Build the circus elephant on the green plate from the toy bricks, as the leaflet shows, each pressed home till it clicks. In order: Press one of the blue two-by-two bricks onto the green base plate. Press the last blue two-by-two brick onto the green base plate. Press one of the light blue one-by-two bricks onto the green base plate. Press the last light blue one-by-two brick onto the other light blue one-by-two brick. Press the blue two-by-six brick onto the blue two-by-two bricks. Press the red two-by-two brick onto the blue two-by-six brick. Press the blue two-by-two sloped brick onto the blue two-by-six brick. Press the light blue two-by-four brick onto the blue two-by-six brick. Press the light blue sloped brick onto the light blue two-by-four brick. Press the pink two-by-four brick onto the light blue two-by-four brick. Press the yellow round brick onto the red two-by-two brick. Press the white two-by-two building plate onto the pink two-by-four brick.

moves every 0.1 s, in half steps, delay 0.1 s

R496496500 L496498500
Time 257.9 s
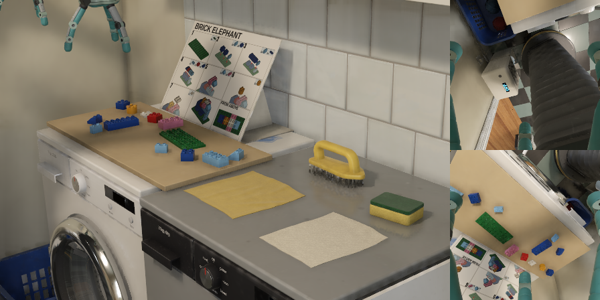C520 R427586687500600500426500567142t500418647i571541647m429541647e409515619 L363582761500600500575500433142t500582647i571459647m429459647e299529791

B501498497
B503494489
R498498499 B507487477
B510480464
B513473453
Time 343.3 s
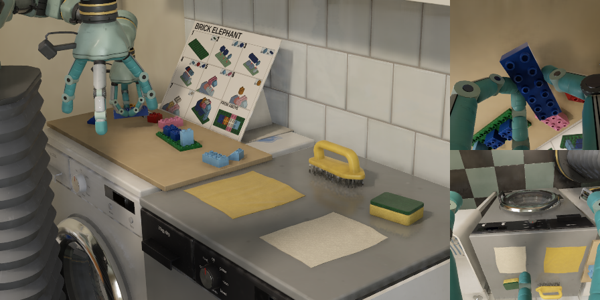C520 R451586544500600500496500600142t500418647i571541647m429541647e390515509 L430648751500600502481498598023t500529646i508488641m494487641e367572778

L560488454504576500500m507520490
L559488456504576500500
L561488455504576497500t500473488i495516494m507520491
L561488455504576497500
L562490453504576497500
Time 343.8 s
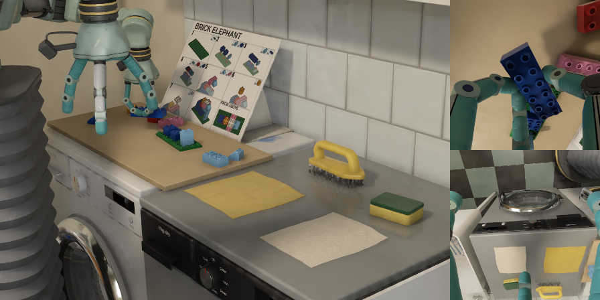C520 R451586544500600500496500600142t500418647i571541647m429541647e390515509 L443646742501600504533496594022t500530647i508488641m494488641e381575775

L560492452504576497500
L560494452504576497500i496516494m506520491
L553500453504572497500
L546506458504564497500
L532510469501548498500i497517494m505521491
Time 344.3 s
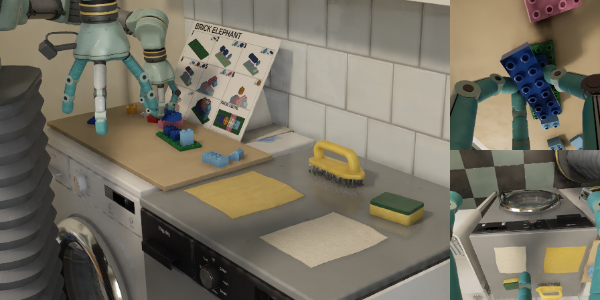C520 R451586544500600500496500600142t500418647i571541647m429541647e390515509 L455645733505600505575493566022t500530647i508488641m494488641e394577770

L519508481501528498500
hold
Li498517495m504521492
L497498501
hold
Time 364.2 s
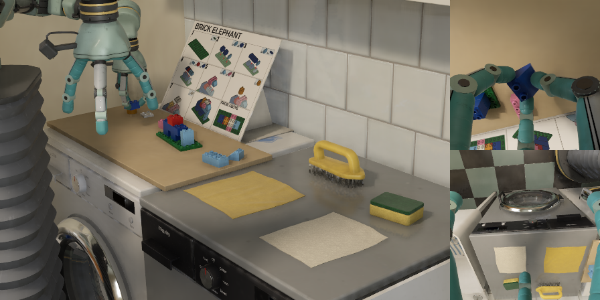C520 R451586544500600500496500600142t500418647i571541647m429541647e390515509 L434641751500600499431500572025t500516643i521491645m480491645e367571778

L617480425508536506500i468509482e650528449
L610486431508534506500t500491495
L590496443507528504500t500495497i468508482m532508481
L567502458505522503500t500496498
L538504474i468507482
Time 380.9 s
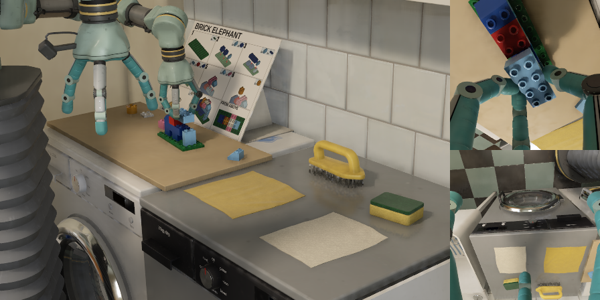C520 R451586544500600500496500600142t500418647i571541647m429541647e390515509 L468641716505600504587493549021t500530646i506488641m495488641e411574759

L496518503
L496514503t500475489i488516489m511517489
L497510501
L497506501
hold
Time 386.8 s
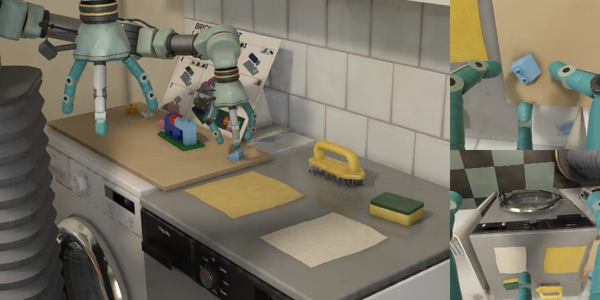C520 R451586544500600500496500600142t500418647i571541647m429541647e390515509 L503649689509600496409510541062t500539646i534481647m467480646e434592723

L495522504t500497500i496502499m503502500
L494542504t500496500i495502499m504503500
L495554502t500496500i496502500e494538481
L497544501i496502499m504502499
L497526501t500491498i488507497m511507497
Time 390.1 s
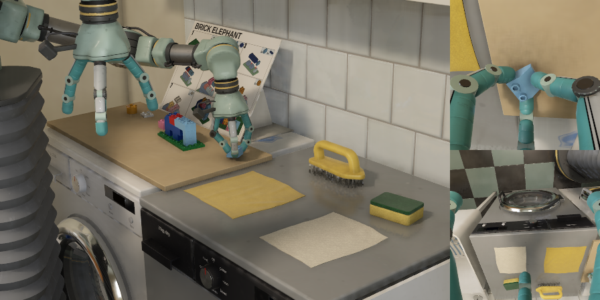C520 R451586544500600500496500600142t500418647i571541647m429541647e390515509 L503655689509600496411510544025t500516643i521491646m479490645e433597722

L477456519501572503500
L475464519503578504500
L477472519503580504500m531509482
L477478519503580504500t500491496i468510481
L474482520503580504500i468509481
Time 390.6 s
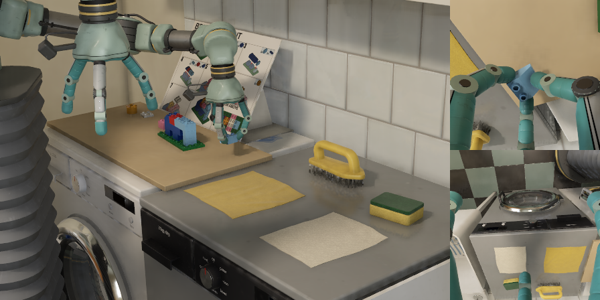C520 R451586544500600500496500600142t500418647i571541647m429541647e390515509 L499647692505600494442508581025t500516643i520491645m479490645e433590728

L473482522504580502500
L472482519504582502500
L474482520502582501500t500492496
L475484519502582501500
L476484521502580501500
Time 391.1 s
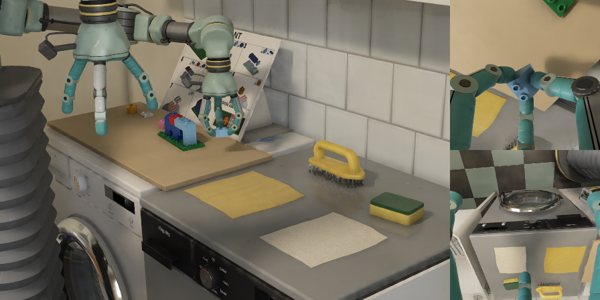C520 R451586544500600500496500600142t500418647i571541647m429541647e390515509 L494645696500600495493505600025t500516643i520491646m479491645e431584733

L476484521504580500500m532508481
L476482521504580500500i468508481
L476482521504580497500t500493497
L476482521503580499500m531508482
L475484519503582499500
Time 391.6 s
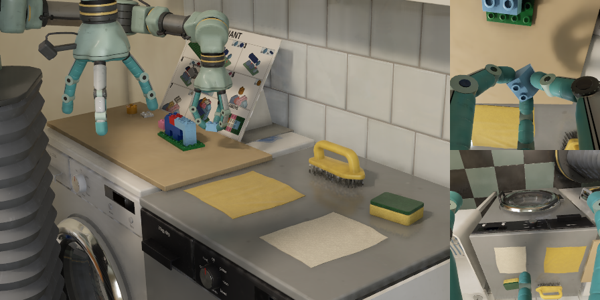C520 R451586544500600500496500600142t500418647i571541647m429541647e390515509 L489642700498600498546503589025t500516643i520491646m479490645e430579737

L475484519503582499500
L475486519504582497500t500494497
L476486521502580496500i468507481
L476486521502580496500m532507481
L474486520502580496500
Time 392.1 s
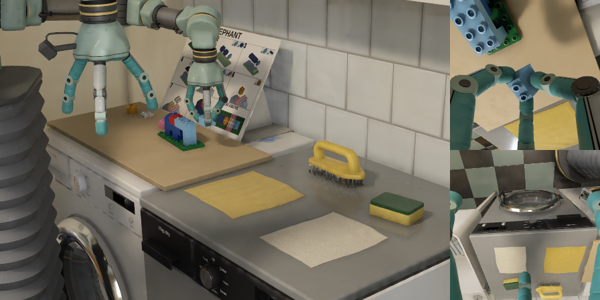C520 R451586544500600500496500600142t500418647i571541647m429541647e390515509 L485639704499600501586500550025t500516643i520490646m479490645e427574743

L474486520502580496500t500495498m531507482
L474486520502580496500
L476486521499580497500
L476488521499582497500m532507482
L476490521499582497500t500496498i467506481
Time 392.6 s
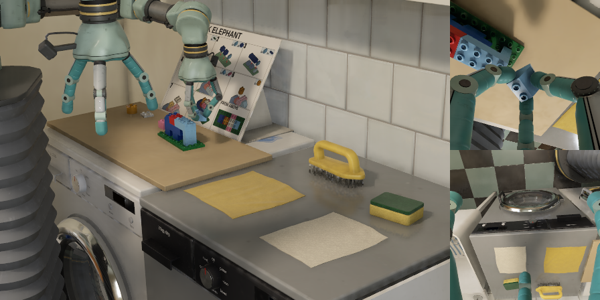C520 R451586544500600500496500600142t500418647i571541647m429541647e390515509 L480637708502600501600498498025t500516644i520491646m479490645e423570748

L476490521500582496500m532506482
L474492520499580497500
L476490521497580496500
L476492521497580496500t500497499
L476494521497580496500
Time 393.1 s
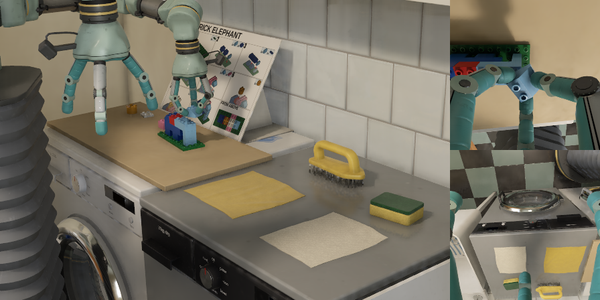C520 R451586544500600500496500600142t500418647i571541647m429541647e390515509 L476636712505600498584495445025t500516643i520490646m479490645e418567754

L477500519497578496500
L477504518496570498500
L483504511498550499500t500498499
L490502506m533505481
hold
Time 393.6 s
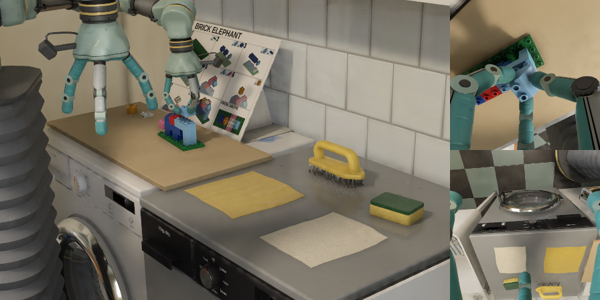C520 R451586544500600500496500600142t500418647i571541647m429541647e390515509 L472636715505600494549493413025t500516644i520490646m479490645e413566759

hold
hold
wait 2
L499508502501498503500
L500516500503496504500
L497522501
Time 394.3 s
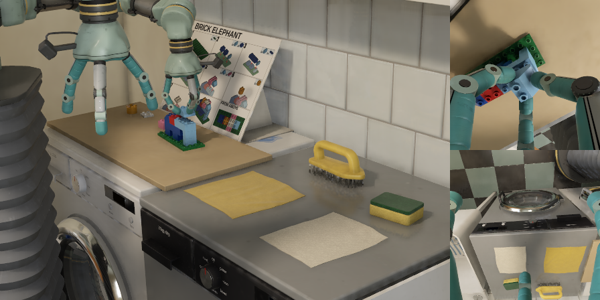C520 R451586544500600500496500600142t500418647i571541647m429541647e390515509 L472637716504600495548493412025t500516643i520490646m480490645e412566759

L496520500
L496514500
hold
hold
Li467506480
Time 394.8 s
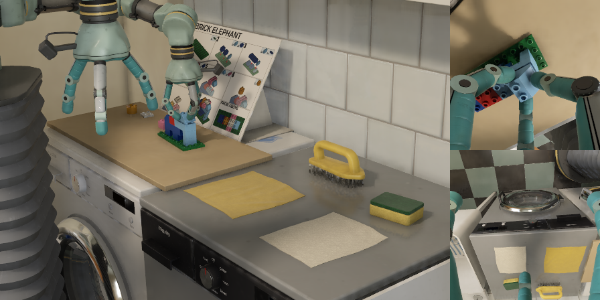C520 R451586544500600500496500600142t500418647i571541647m429541647e390515509 L472640716503600496549495413025t500516643i520490646m480490645e413567758

hold
Lt500499500
Lm532506481
hold
L499494502
L500494500500498500500
L500496500
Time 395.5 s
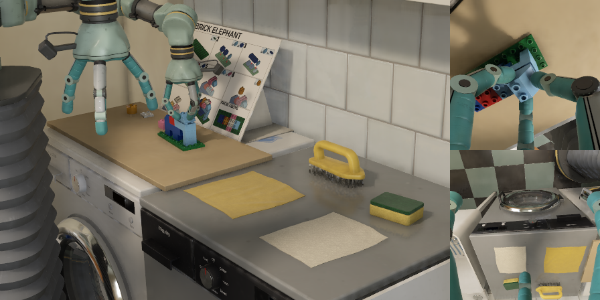C520 R451586544500600500496500600142t500418647i571541647m429541647e390515509 L472640716503600496549495413025t500516644i520490645m480490645e414567758

L500500500
hold
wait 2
L498498499
hold
L496498498
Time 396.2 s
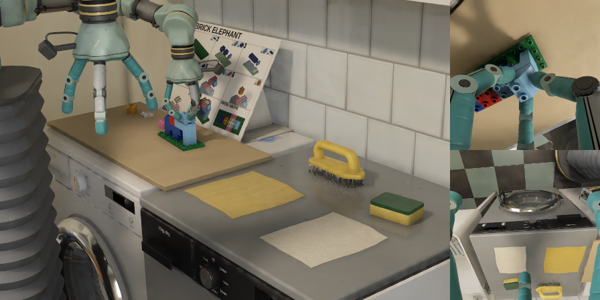C520 R451586544500600500496500600142t500418647i571541647m429541647e390515509 L472640715503600496550495413025t500516644i520490645m480490645e414567757

L496500498
hold
hold
hold
L496496500500502500500
hold
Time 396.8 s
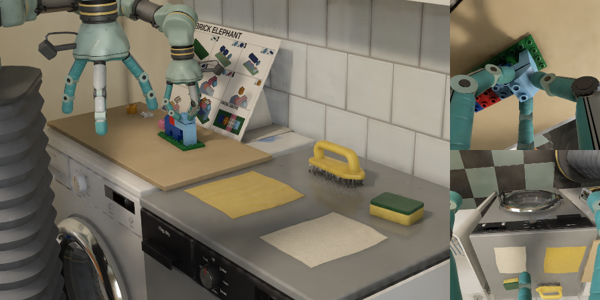C520 R451586544500600500496500600142t500418647i571541647m429541647e390515509 L472641715503600496550495414025t500516644i520490645m480490645e414568757

L496498500
L497502501
hold
hold
hold
hold
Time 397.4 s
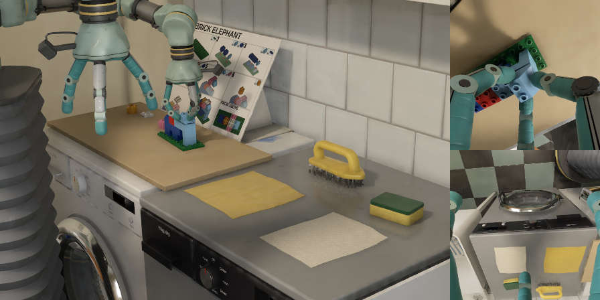C520 R451586544500600500496500600142t500418647i571541647m429541647e390515509 L472641715503600496549495413025t500516644i520490645m480490645e414568758

L497506501
L497512501t500499500
L497516501
L497520501
hold
hold
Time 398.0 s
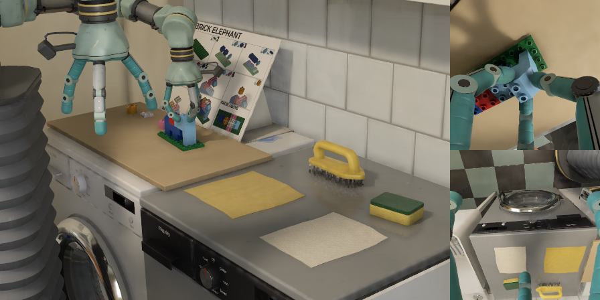C520 R451586544500600500496500600142t500418647i571541647m429541647e390515509 L472642715503600496549495413025t500516643i520490645m480490645e414568757

hold
L496508500i483506492m516506493
L496500500i499500500m501500500
L496496500t500502500i501499500m499499500
L496494500t500503500i501499500m498499500
L495486502t500505500i502498500m498498500
L495476504500496500500t500512502i506495501m493495501
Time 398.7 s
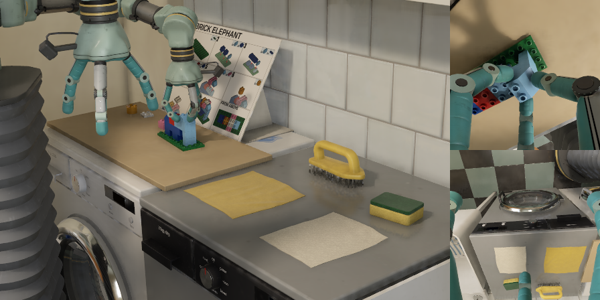C520 R451586544500600500496500600142t500418647i571541647m429541647e390515509 L472641715503600496549495413029t500517643i523489645m477489645e414568757

L492462512500482500500t500521502i515489500m485490501
L490456520500462500500t500527502i520487500m480487501
L487462529502442501500i514491501m486491501
L488472537502428501500t500511501
L486484540502422501500
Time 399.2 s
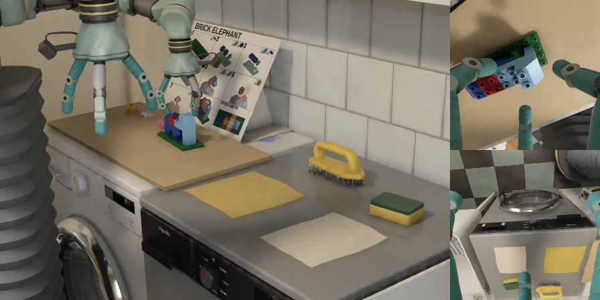C520 R451586544500600500496500600142t500418647i571541647m429541647e390515509 L471636717503600496562495422077t500546646i541477646m459477646e412565759

L483490541500418500500i501499500m499499500
L484496539500418500500
L484496539499418502500
L484498539499418502500
L483498538501418503500
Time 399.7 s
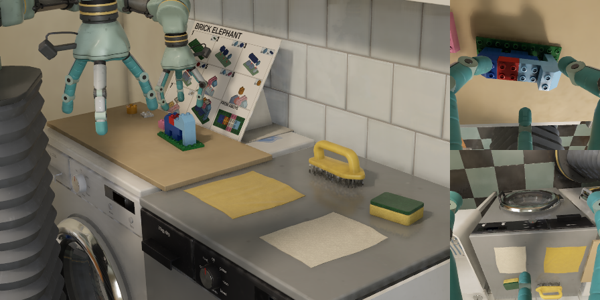C520 R451586544500600500496500600142t500418647i571541647m429541647e390515509 L468634725504600499594496466084t500550647i543475647m457475647e406566763

L483500538502418501500
L483502538502418501500
L482502540500418500500
L481504542499418502500
L483504543499418502500
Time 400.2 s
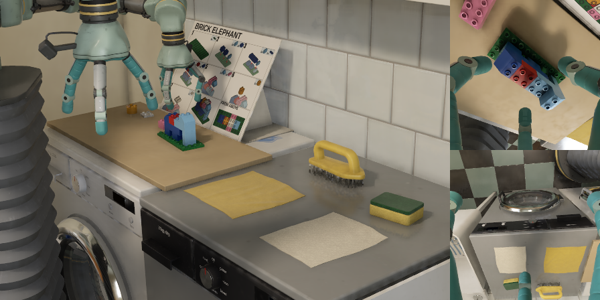C520 R451586544500600500496500600142t500418647i571541647m429541647e390515509 L465634733503600501598497521084t500550647i543475647m457475647e402568766

L483506541499418502500
L484506539500418500500
L484504539500418500500
L484504539500418500500
L483504541499418502500
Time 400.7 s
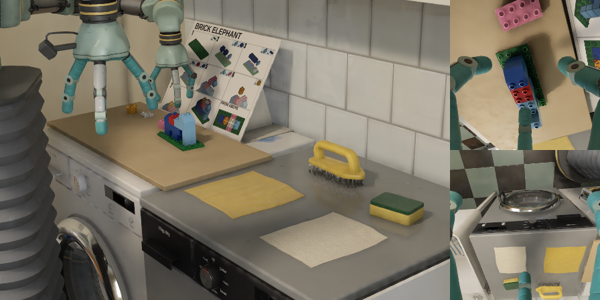C520 R451586544500600500496500600142t500418647i571541647m429541647e390515509 L463636741502600502571498571084t500550647i543475647m457475647e397570769

L483506541497418501500
L483506541497418501500
L483506541498418499500
L483508541500418500500
L485510537500418500500
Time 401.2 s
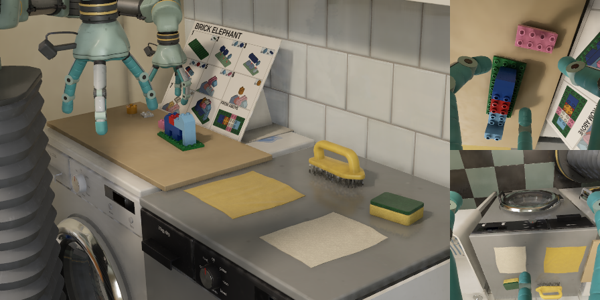C520 R451586544500600500496500600142t500418647i571541647m429541647e390515509 L460637749500600501527499596084t500550647i543475647m457475647e392572771

L483514536500418500500
L483518538500418500500
L481526537500420500500
L486536531498434499500
L490544524498452499500
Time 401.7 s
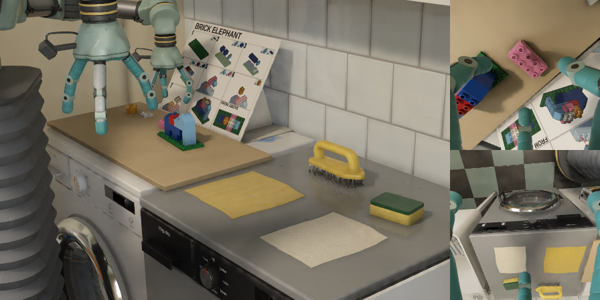C520 R451586544500600500496500600142t500418647i571541647m429541647e390515509 L457641757500600501466499594084t500550647i543475647m457475647e388574772

L493536514
L495522506500488500500
hold
hold
hold
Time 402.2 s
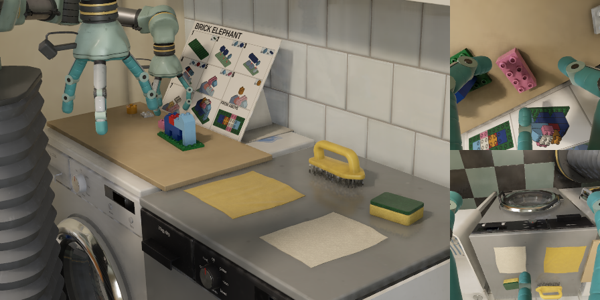C520 R451586544500600500496500600142t500418647i571541647m429541647e390515509 L456647760500600500447500585084t500550647i543475647m457475647e387577773

hold
hold
L499496497
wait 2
L499518497
L499540497
L498552499
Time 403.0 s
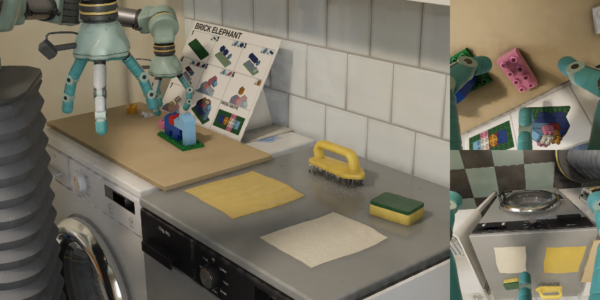C520 R451586544500600500496500600142t500418647i571541647m429541647e390515509 L456647760500600500447500585084t500550647i543475647m457475647e387577773

L500546500
L500528500501500498500
hold
hold
hold
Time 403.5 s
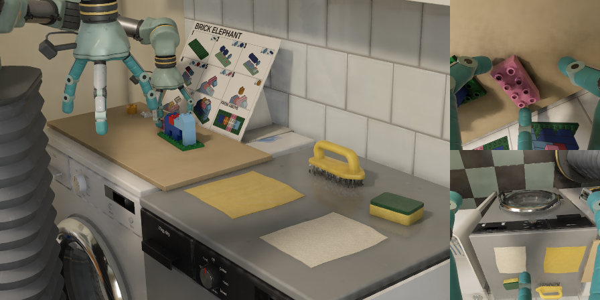C520 R451586544500600500496500600142t500418647i571541647m429541647e390515509 L456656760500600500447500585084t500550647i543475647m457475647e388581771

hold
Lt500492500i493504500m507504500
Lt500488500i490506500m510506500
Lt500488500i490506500m510506500
Lt500488500i500500499m500499500
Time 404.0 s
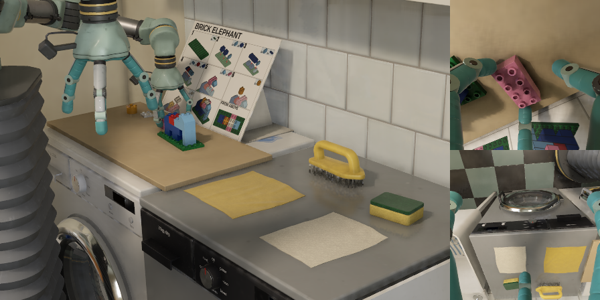C520 R451586544500600500496500600142t500418647i571541647m429541647e390515509 L456656760500600500447500585069t500541647i538479647m462479647e388581772

Lt500488500m499498500
Lt500487500i500498500
Lt500487500
Lt500487500
Lt500488500
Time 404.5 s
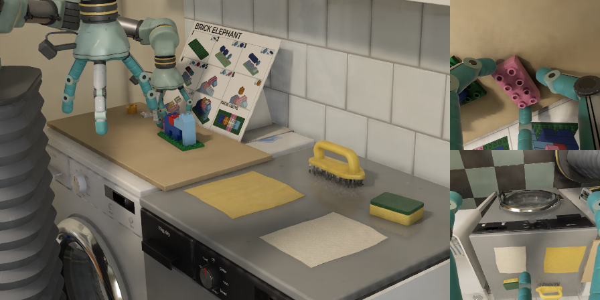C520 R451586544500600500496500600142t500418647i571541647m429541647e390515509 L456656760500600500447500585058t500521647i539478647m461478647e388581772

Lt500497497i491505498m509505498
Lt500493494i481511495m520511495
Lt500487489i471516489m530516489
Lt500484490i469515488m531515488
Lt500486492m530514489
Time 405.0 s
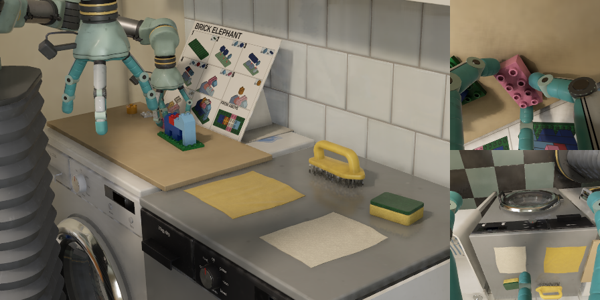C520 R451586544500600500496500600142t500418647i571541647m429541647e390515509 L456656760500600500447500585047t500513643i537482646m463482646e388581772

hold
Li469513489
Lt500487493
hold
L498494499
L498480499
L499460497
L501426489
L506402476498500499500t500488493m531513489
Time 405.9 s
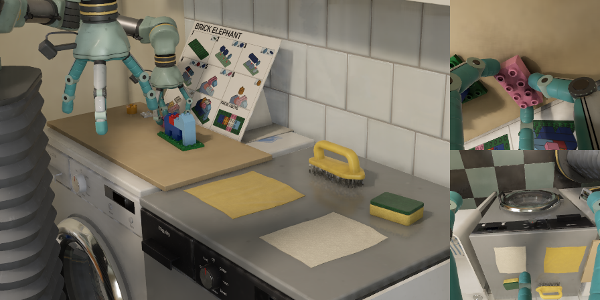C520 R451586544500600500496500600142t500418647i571541647m429541647e390515509 L456654760500600500447500585047t500513643i537482646m463482646e388580772

L510394445496502498500
L516404416495504497500
L524426388493504496500e545482483
L529446373491504495500e555488476
L535464370489504495500e563500469
